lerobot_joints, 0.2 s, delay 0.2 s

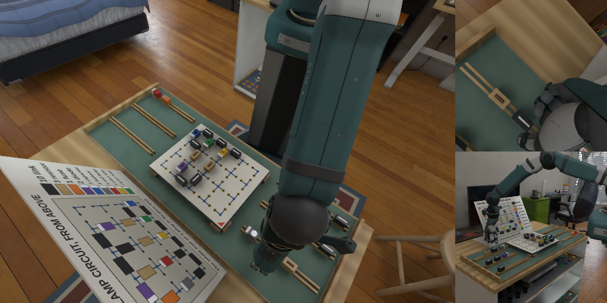R joints -12 64 69 48 24, 625 146 88, -59 13 -80, 78 -17 -60, 15, tips 15 43 123, 23 71 100, 5 74 105. Torso joints 716. Base. Camera 785 68 599, -53 -20 -83, -43 90 5
{"j1.pos": -11.7, "j2.pos": 63.8, "j3.pos": 68.6, "j4.pos": 47.7, "j5.pos": 24.1, "grip.pos": 15, "thumb_x.pos": 15.0, "thumb_y.pos": 42.5, "thumb_z.pos": 123.2, "index_x.pos": 22.8, "index_y.pos": 71.0, "index_z.pos": 99.7, "middle_x.pos": 5.1, "middle_y.pos": 73.6, "middle_z.pos": 104.6, "t1.pos": 716.2, "forward.pos": 0.0, "left.pos": 0.0, "turn_left.pos": 0.0}

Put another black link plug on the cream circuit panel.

{"j1.pos": -11.8, "j2.pos": 66.4, "j3.pos": 67.6, "j4.pos": 45.9, "j5.pos": 24.5, "grip.pos": 16, "thumb_x.pos": 15.2, "thumb_y.pos": 42.4, "thumb_z.pos": 123.2, "index_x.pos": 22.8, "index_y.pos": 71.3, "index_z.pos": 99.6, "middle_x.pos": 5.1, "middle_y.pos": 73.3, "middle_z.pos": 104.6, "t1.pos": 716.2, "forward.pos": 0.0, "left.pos": 0.0, "turn_left.pos": 0.0}
